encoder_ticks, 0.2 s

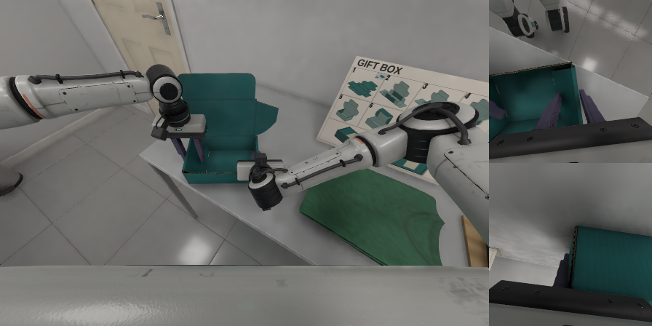R joints 80 17 -118 113 14 -86 116, 514 -43 29, 83 1 -56, -1 100 0, 8. L joints 91 37 -100 95 89 -81 59, 482 173 53, 0 1 -100, -1 100 1, 46. Torso joints 337. Base. Head 0 54. Camera 143 0 496, 58 0 -81, 0 -100 0
2961,2241,707,3337,2206,1065,3373,8,3079,2470,913,3132,3065,1129,2716,46,337,0,0,2048,2049,2666

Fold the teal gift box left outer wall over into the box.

2961,2245,708,3338,2202,1068,3378,0,3064,2491,902,3165,3013,1165,2737,27,337,0,0,2048,2047,2666
